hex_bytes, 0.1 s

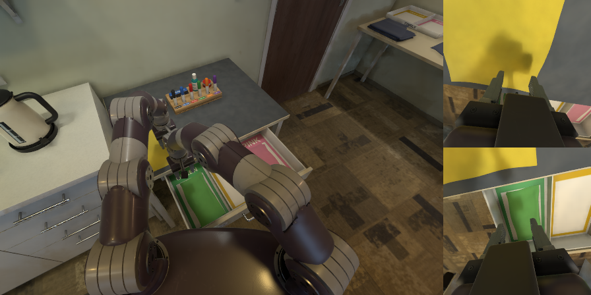R -160 758 414, 0 100 0, 87 0 49, 55. L -249 754 568, -1 100 0, 87 1 49, 55. Base. Head 0 54. Camera 1617, 0 81 58, 100 0 0

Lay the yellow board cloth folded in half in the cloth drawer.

80E7FC8077FC7F58006AA80E7FC80A7FC7F58006968CE90A7FC800800
